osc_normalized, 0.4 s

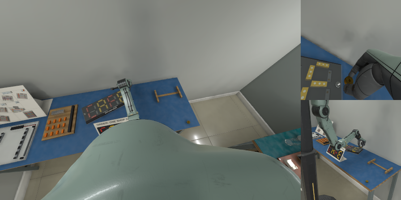R 711 41 86, 1 0 -100, 98 -18 1, 10, tips 19 38 148, 20 78 149, 8 54 76, -14 52 67. Base. Camera 95 -18 863, 50 -14 -86, -26 -96 0

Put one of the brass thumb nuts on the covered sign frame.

[-0.008, 0.069, -0.121, 0.000, 0.000, 0.000, 1.00, 0.000, 0.000, 0.000, 0.000, 0.000, 0.000, 0.000, 0.000, 0.000, 0.000, 0.000, 0.000, 0.000, 0.000, 0.000]
